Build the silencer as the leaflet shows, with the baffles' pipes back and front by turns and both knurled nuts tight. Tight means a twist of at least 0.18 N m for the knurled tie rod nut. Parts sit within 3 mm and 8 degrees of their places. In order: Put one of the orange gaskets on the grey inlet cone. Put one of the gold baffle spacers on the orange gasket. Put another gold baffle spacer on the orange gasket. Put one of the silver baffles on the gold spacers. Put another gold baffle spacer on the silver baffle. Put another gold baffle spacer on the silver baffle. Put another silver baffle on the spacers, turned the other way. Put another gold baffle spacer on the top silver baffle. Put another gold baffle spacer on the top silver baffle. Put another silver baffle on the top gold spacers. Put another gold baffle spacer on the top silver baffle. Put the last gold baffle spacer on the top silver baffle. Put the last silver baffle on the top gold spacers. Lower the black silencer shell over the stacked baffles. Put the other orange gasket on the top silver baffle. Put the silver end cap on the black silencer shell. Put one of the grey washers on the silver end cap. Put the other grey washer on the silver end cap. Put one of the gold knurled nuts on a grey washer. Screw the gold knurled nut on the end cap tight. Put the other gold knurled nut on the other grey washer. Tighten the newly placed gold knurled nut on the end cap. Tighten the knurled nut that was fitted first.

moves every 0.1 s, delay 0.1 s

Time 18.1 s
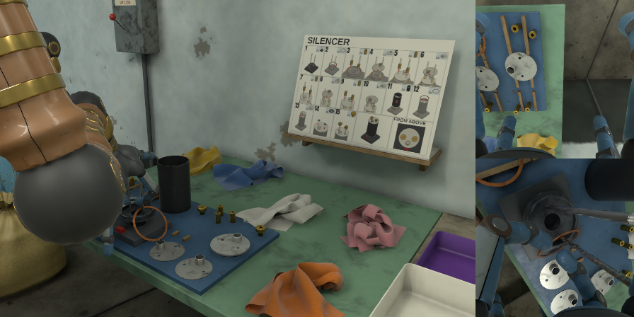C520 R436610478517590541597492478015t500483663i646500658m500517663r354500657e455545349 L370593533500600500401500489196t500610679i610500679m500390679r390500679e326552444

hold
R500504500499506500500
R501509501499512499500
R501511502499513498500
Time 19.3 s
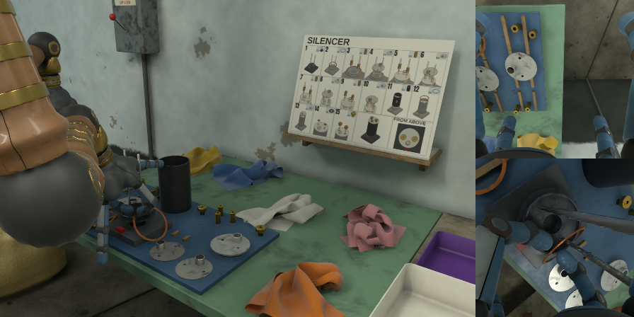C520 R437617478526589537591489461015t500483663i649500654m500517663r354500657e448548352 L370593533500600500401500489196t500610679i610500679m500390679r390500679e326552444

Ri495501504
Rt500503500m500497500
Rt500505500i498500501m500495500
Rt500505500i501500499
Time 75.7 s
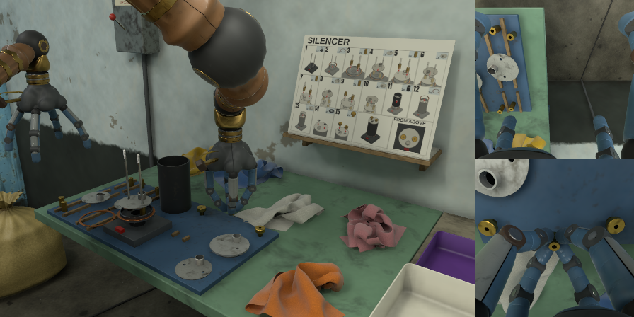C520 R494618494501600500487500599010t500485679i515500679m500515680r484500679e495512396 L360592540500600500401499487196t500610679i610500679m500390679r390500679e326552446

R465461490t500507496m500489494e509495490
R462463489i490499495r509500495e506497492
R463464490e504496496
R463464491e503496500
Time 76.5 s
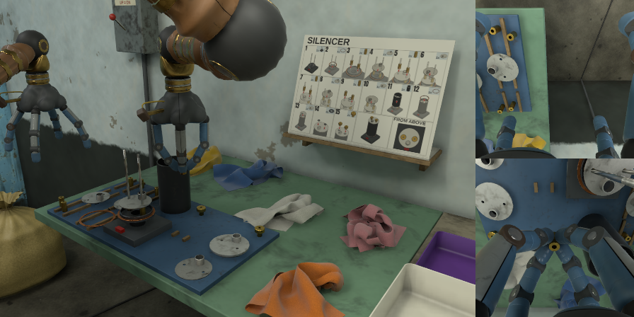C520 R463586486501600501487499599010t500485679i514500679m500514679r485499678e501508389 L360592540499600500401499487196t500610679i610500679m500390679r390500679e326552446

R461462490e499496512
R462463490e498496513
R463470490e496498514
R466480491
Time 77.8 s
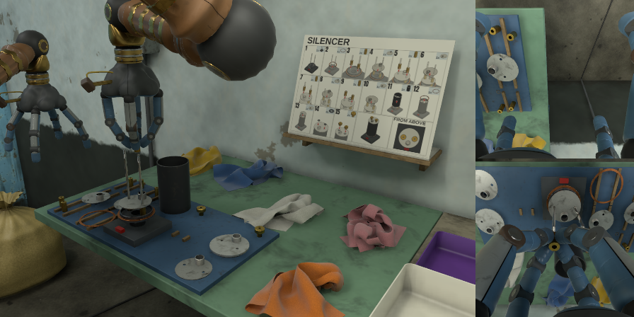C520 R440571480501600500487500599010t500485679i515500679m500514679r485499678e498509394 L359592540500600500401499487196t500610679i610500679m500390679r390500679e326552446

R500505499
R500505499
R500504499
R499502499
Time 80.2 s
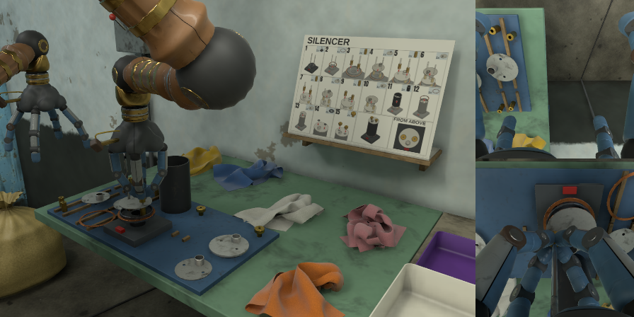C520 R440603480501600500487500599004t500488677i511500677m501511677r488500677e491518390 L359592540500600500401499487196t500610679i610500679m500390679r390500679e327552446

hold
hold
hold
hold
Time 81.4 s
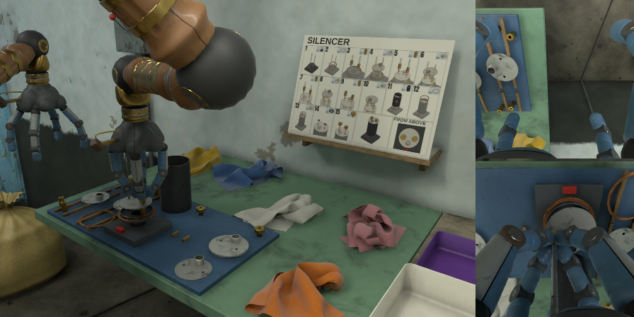C520 R441603480501600500487500599007t500486678i513500678m501512678r486500677e491518390 L359592540500600500401499487176t500598679i598500679m500402679r402500679e327552446

Rt500495500i505500500m500506500r495500500 Lt500495500i489500500m500511500r511500500
Rt500493501i508500501m500509501r493500502 Lt500494500i489500500m500511500r511500500
Rr493500502 Lt500493500i489500500m500511500r511500500
Lt500492500i489500500m500511500r511500500
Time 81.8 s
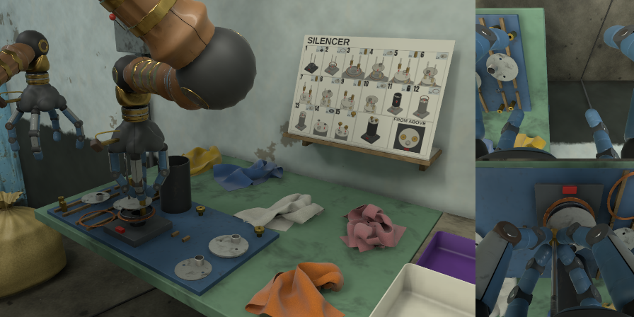C520 R441603480501600500487500599014t500482678i516500677m501516677r483500677e491518390 L359592540500600500401499487159t500592679i587500679m500413679r413500679e327552446

Lt500492500i488500500m500512500r511500500
Lt500491500i488500500m500512500r512500500
Lt500491500i488500500m500512500r512500500
Ri501500500 Lt500491500i488500500m500512500r512500500
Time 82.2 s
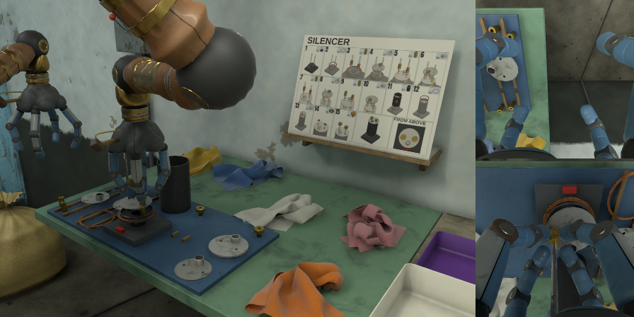C520 R441603480501600500487500599025t500478679i522500678m501522678r478500678e491518390 L359592540500600500401499487135t500582679i573500679m500427679r427500679e327552446

Lt500491500i488500500m500512500r512500500
Lt500489500i488500500m500512500r512500500
Lt500488500i488500500m500512500r512500500
Lt500488500i487500500m500513500r513500500
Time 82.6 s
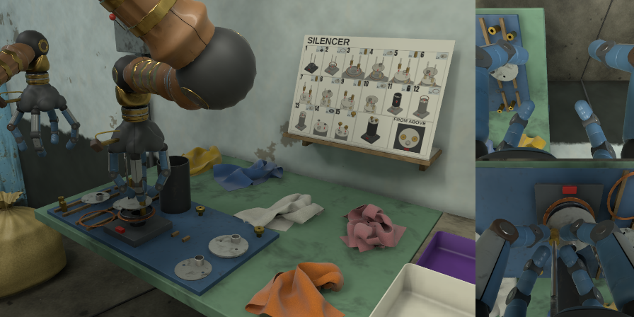C520 R441603480501600500487500599025t500478679i523500678m501522678r477500678e491518390 L359592540500600500401499487106t500568679i557500679m500443679r443500679e327552446

Lt500487500i487500500m500513500r513500500
Lt500487500i487500500m500513500r513500500
Lt500487500i487500500m500513500r513500500
Lt500487500i487500500m500513500r513500500
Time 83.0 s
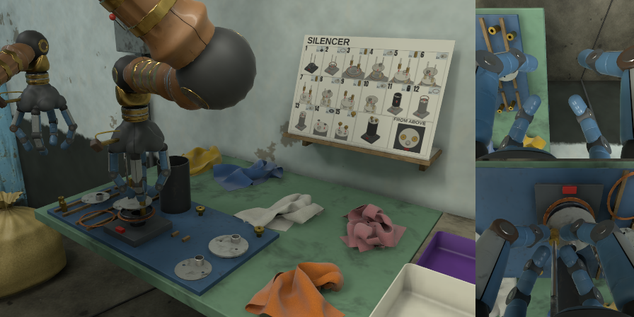C520 R441603480501600500487500599025t500478679i523500678m501522678r477500678e491518390 L359592540500600500401499487078t500554679i544500679m500456679r456500679e327552446

Lt500487500i487500500m500513500r513500500
Lt500487499i488500499m500512499r512500499
Lt500487499i493500499m500507499r507500499
Lt500487499i496500499m500504499r504500499
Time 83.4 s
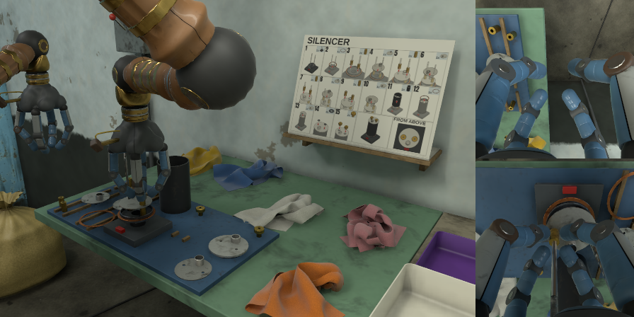C520 R441603480501600500487500599025t500478679i523500678m501522678r477500678e491518390 L359592540500600500401499487043t500535679i527500680m500473680r473500680e327552446

Lt500495498i490500496m500510496r510500496
Lt500500501i499500500m500501500r501500500
Lt500499500i501500500m500499500r499500500
Lt500490496i489500494m500511494r511500494
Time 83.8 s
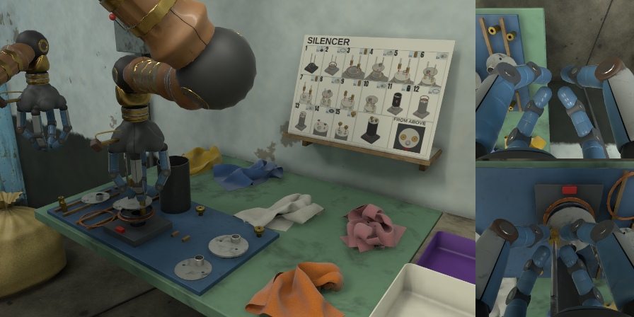C520 R441603480501600500487500599025t500478679i523500678m501522678r477500678e491518390 L359592540500600500401499487025t500526678i519500677m500481677r481500677e327552446

Lt500499500i502500501m500498501r498500501
Lt500499500i499500500m500501500r501500500
R499498499 Lt500495498i493500497m500507497r507500497
R499487499 L502501496501501500500t500502501i502500501m500498501r498500501
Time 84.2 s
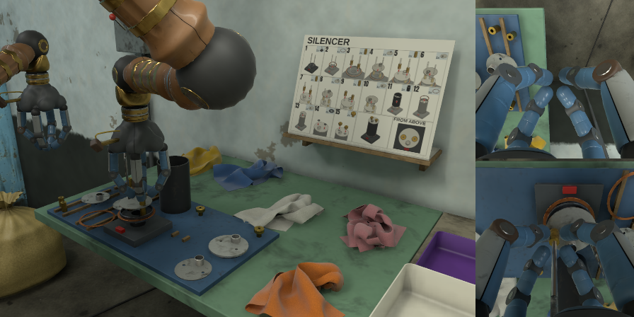C520 R441603480501600500487500599025t500478679i523500678m501522678r477500678e491518390 L359592540500600500401499487022t500523677i519500677m500481677r481500677e327552446

R499473499 L504503492501502500500t500502502i506500503m500494503r495500503
R499459498 L506505488500502500500i509500504m500491504
R499452497e512485506 L507506486500503500500r495500502
R503452495e514483503 L508508484500504500500
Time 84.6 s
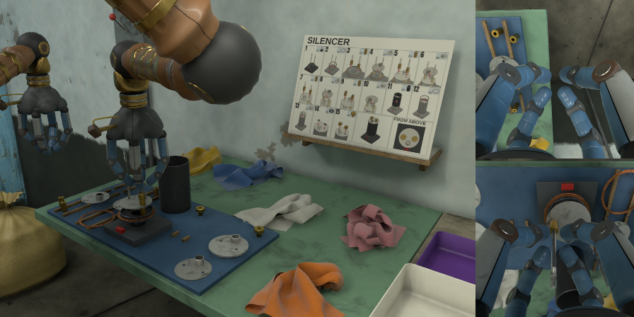C520 R440593480501600500487500599025t500478679i523500678m501522678r477500678e494516391 L361594537499600500401499489025t500523679i521500678m500479678r479500678e325553444

R510459490e514485496 L510509483500504500500
R522479481e515490481 L511510481500504500500
R533499473e515494466 L511511481500504500500
R537509468e514496459 L510510481500505499500
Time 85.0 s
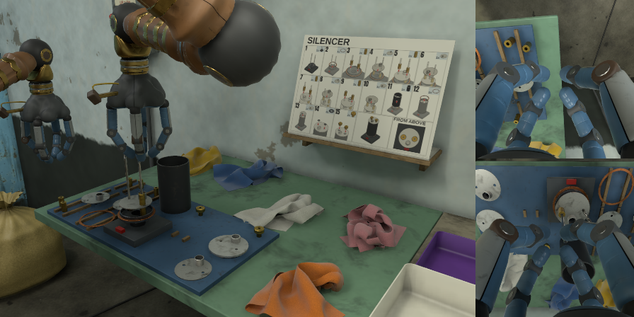C520 R445576476501600501487500599025t500478679i523500678m501522678r477500678e500510387 L365598530499600500400499495026t500523679i523500679m500477679r477500679e320553439

R537511467e512495458 L509510481500505499500
R536511467e510494458 L509510482500504500500
R537512467e509492458 L510509482500504500500
R537513467e507491459 L509510482500505499500
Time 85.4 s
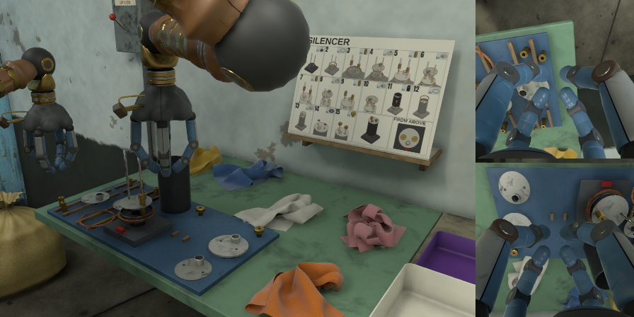C520 R462581462501600501487500599025t500478679i523500678m501522678r477500678e506508368 L370603522499600501400499502026t500523679i523500679m500477679r477500679e316553435

R538513467e505491460 L509511483500505499500
R538513468e504490462 L509510484500504500500
R538513468e503489464 L509510484499504500500
R537512468 L508511486499503500500
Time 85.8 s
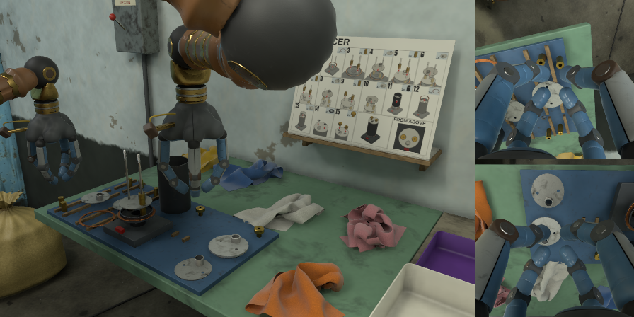C520 R479587448500600500487500599025t500478679i523500678m501522678r477500678e508504349 L375608515499600501400499509026t500523679i523500679m500477679r477500679e312553433

R537511468 L505512490500502499500
R530508473 L502511495500502499500
R522506478 L500509498
R511503488 L499505500
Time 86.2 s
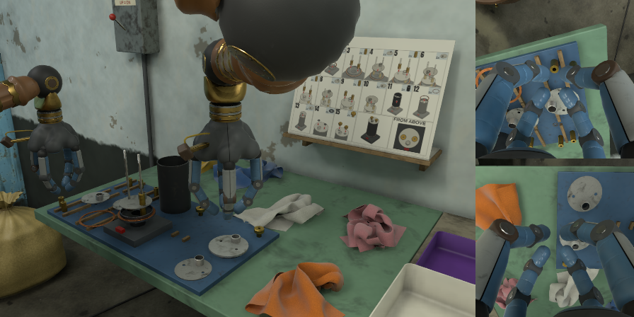C520 R495592435500600500487500599025t500478679i523500678m501522678r477500678e508499334 L378613510499600500401499513026t500523679i523500679m500477679r477500679e310553432

R503500496
hold
hold
hold
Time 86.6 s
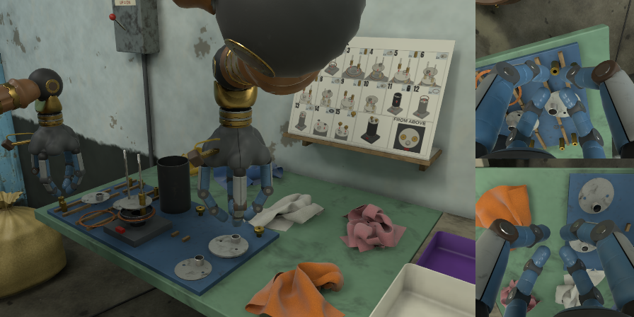C520 R498593432500600500487500599025t500478679i523500678m501522678r477500678e508498331 L378614510499600500401499513026t500523679i523500679m500477679r477500679e310553432

hold
R498499500
L498500500
hold
R498499500
hold
R498499500
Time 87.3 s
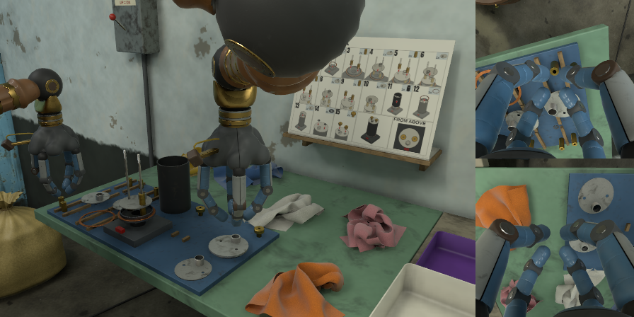C520 R498593432501600500487500599025t500478679i523500678m501522678r477500678e508498331 L377614510499600500401499513026t500523679i523500679m500477679r477500679e310553432

L498506499
L498518499
L498525499
L498524499
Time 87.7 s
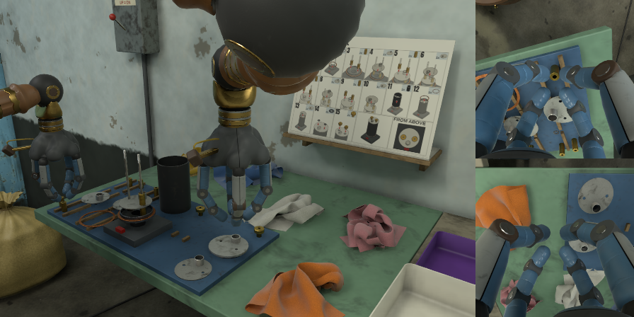C520 R498593432501600500487500599025t500478679i523500678m501522678r477500678e508498331 L377619510499600500401499513026t500523679i523500679m500477679r477500679e310553431

L498517500
L498507500
hold
hold
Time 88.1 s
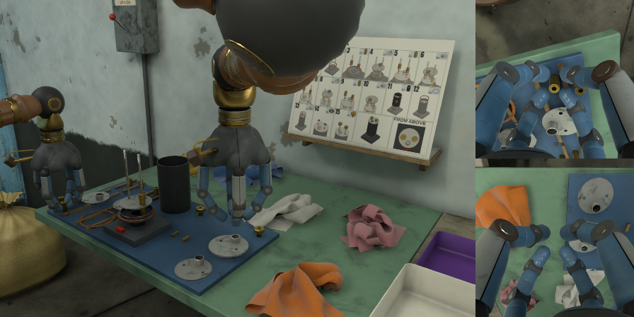C520 R498593432501600500487500599025t500478679i523500678m501522678r477500678e508498331 L377625510499600500401499513026t500523679i523500679m500477679r477500679e310553431

hold
Lt500495500i495500500m500505500r505500500
hold
Lt500495500i495500500m500505500r505500500
Lt500495500i494500500m500506500r506500500
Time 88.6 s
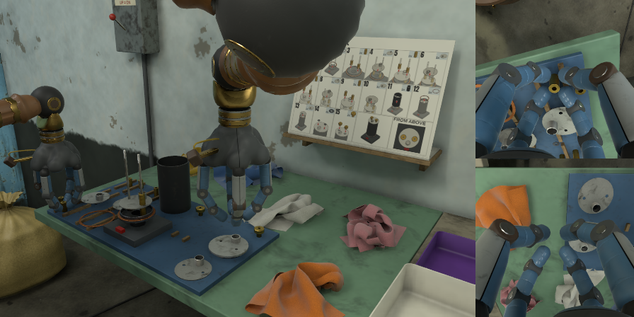C520 R498593432501600500487500599025t500478679i523500678m501522678r477500678e508498331 L377625510499600500401499513020t500519679i520500679m500480679r480500679e310552431

Lt500495500i495500500m500505500r505500500
Lt500495500i494500500m500506500r506500500
Lt500498499i497500498m500503498r503500498
Lt500496497i493500495m500508495r508500495
